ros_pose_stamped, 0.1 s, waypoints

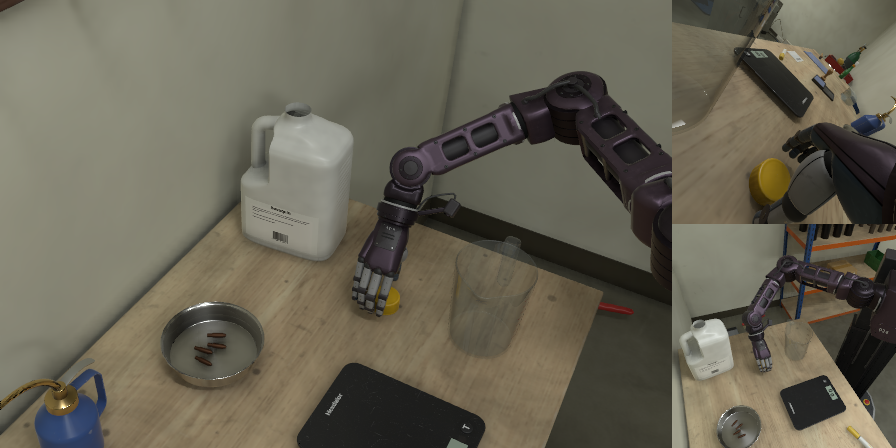R 333 -445 30, 0 0 -100, 64 76 0, 72, tips 13 -3 104, 18 82 105, 3 82 105, -10 82 102, -24 83 89. Camera 730 388 934, -26 -72 -64, -95 30 6
pose: {position: {x: 0.3330, y: -0.4448, z: 0.0302}, orientation: {x: -0.343, y: -0.939, z: 0.000, w: 0.002}}
gripper: {position: 0.0717}
thumb: {thumb_x: 0.0126, thumb_y: -0.0025, thumb_z: 0.1045}
index: {index_x: 0.0177, index_y: 0.0819, index_z: 0.1052}
middle: {middle_x: 0.0034, middle_y: 0.0817, middle_z: 0.1052}
ring: {ring_x: -0.0104, ring_y: 0.0823, ring_z: 0.1022}
little: {little_x: -0.0238, little_y: 0.0827, little_z: 0.0886}

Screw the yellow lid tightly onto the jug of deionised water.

pose: {position: {x: 0.3331, y: -0.4447, z: 0.0225}, orientation: {x: -0.343, y: -0.939, z: 0.000, w: 0.002}}
gripper: {position: 0.0715}
thumb: {thumb_x: 0.0127, thumb_y: -0.0028, thumb_z: 0.1044}
index: {index_x: 0.0176, index_y: 0.0821, index_z: 0.1052}
middle: {middle_x: 0.0034, middle_y: 0.0819, middle_z: 0.1052}
ring: {ring_x: -0.0105, ring_y: 0.0817, ring_z: 0.1022}
little: {little_x: -0.0238, little_y: 0.0828, little_z: 0.0890}
